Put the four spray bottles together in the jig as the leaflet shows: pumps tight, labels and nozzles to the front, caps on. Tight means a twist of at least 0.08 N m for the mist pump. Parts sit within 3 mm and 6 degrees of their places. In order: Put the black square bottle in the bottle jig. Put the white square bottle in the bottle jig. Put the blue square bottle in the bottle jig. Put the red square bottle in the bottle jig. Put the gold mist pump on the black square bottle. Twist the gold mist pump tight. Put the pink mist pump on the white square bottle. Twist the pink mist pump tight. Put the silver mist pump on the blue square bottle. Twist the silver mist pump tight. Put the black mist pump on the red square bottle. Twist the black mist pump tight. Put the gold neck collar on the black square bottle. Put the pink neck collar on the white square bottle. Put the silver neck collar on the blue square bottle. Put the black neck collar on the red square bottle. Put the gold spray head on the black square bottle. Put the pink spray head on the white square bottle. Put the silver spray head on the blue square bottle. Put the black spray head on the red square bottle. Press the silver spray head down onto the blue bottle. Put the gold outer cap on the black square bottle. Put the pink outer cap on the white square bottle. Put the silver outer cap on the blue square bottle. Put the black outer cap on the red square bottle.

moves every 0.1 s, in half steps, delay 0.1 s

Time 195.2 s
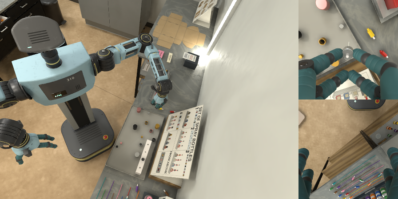C559 R410700298500600501586500552112t519434631i519566631m481566631r481434631e334643312 L550756394500600499571501570011t519513631i519485631m481494628r481507628e518692461

L540500658502386501500i500513495e419522564
L541500659502386501500i500512495m500503498e424518553
L540500658502386501500t500493497r500497498e431516543
L540504658503386499500r500497499e439514534
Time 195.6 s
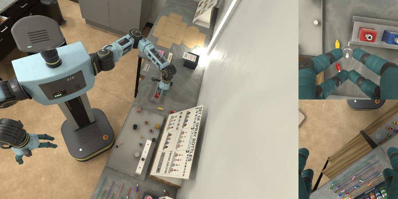C559 R410700298500600501586500552112t519434631i519566631m481566631r481434631e334643312 L557756420500600499513501599012t519513631i519485631m481494628r481507628e504696473

L539506655503388499500e453510524
L535508640503400499500t500491497i500514494m500505498r500495498e466508516
L529510620503414499500i500515494m500506497r500494497e480508508
L519516584503440499500
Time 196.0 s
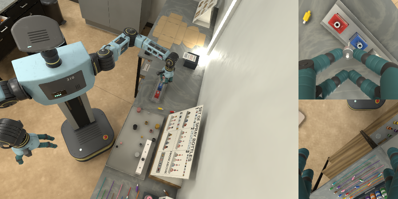C559 R410700298500600501586500552112t519434631i519566631m481566631r481434631e334643312 L564757445500600499454501589011t519513631i519485631m481494628r481507628e495698477

L512520551503464499500
L503516524
L501508510501494498500i500513495m500505498r500495498
hold
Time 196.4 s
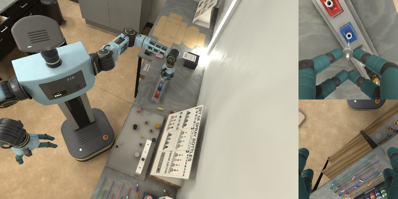C559 R410700298500600501586500552112t519434631i519566631m481566631r481434631e334643312 L566760453500600500436500577011t519513631i519485631m481494628r481506628e494699478

hold
hold
Lt500492497i500512495m500504498r500496498
hold
hold
L497498498
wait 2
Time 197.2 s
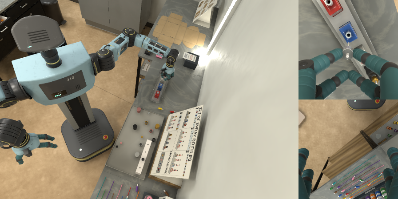C559 R410700298500600501586500552112t519434631i519566631m481566631r481434631e334643312 L566761453500600500436500577012t519513631i519485631m481494628r481507628e494699478

hold
L490504493
L486508488
L484510487
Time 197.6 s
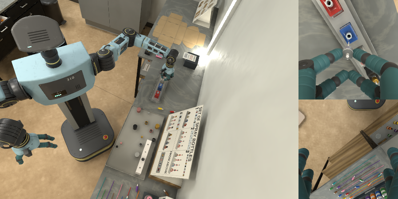C559 R410700298500600501586500552112t519434631i519566631m481566631r481434631e334643312 L565761453500600500436500576012t519513631i519485631m481494628r481507628e494699478

L487510491
L491512496
L496514499
L497524501
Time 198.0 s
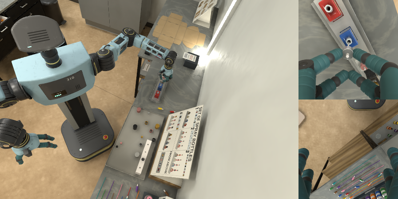C559 R410700298500600501586500552112t519434631i519566631m481566631r481434631e334643312 L564763451500600500436500577012t519513631i519485631m481494628r481507628e493699478

L497534501
L499542502
L498546503e503514495
L498544503e503516495
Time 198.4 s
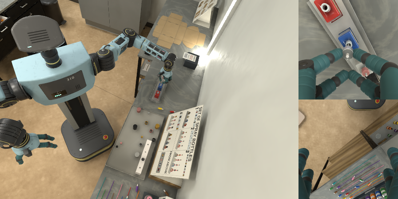C559 R410700298500600501586500552112t519434631i519566631m481566631r481434631e334643312 L564769451500600500436500576012t519513631i519485631m481494628r481507628e493700478

L497538501
L497530501
L497522501
L497516501
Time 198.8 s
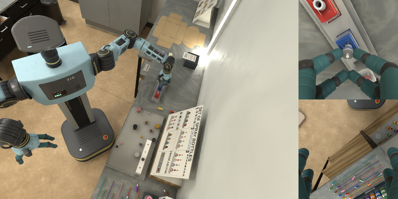C559 R410700298500600501586500552112t519434631i519566631m481566631r481434631e334643312 L564776452500600500436500576012t519513631i519485631m481494628r481507628e494702477

L497514501500504500500
L502512497500528500500
L504508493500558500500e511500495
L506502487500592500500i500513495m500505498e513496494
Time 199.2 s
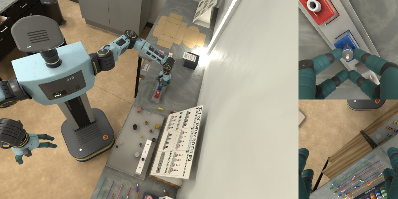C559 R409700298500600501586500552112t519434631i519566631m481566631r481434631e334643312 L564778451500600500442500582011t519513631i519485630m481494628r481507628e495702477

L503500481501620498500e512490496
L500500478501636498500e515488495
L497500476500642500500e508486498
L493500478500644500500e508486498
